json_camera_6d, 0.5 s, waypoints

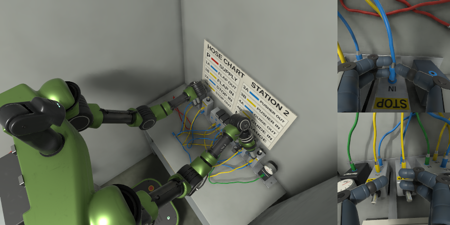R 398 201 1129, 17 48 86, -54 -68 49, 18, tips 0 -18 130, 12 16 131, -12 17 131. L 162 -71 1428, 14 50 86, -50 -71 49, 4, tips 0 10 127, 12 -10 130, -12 -12 130. Base. Camera 1277, -10 -52 -85
{"right": {"position": [0.398, 0.201, 1.129], "rotation": [-0.822, 0.552, -0.141, -0.543, -0.685, 0.486], "gripper": 0.018, "thumb": [0.000, -0.018, 0.130], "index": [0.012, 0.016, 0.131], "middle": [-0.012, 0.017, 0.131]}, "left": {"position": [0.162, -0.071, 1.428], "rotation": [-0.852, 0.502, -0.149, -0.504, -0.708, 0.494], "gripper": 0.004, "thumb": [0.000, 0.010, 0.127], "index": [0.012, -0.010, 0.130], "middle": [-0.012, -0.012, 0.130]}, "base": [0.000, 0.000, 0.000]}

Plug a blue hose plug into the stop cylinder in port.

{"right": {"position": [0.398, 0.202, 1.129], "rotation": [-0.822, 0.551, -0.142, -0.543, -0.685, 0.485], "gripper": 0.017, "thumb": [0.000, -0.019, 0.130], "index": [0.012, 0.017, 0.131], "middle": [-0.012, 0.016, 0.130]}, "left": {"position": [0.170, -0.075, 1.429], "rotation": [-0.846, 0.509, -0.158, -0.515, -0.704, 0.489], "gripper": 0.000, "thumb": [0.000, -0.004, 0.117], "index": [0.012, 0.003, 0.123], "middle": [-0.012, 0.002, 0.122]}, "base": [0.000, 0.000, 0.000]}
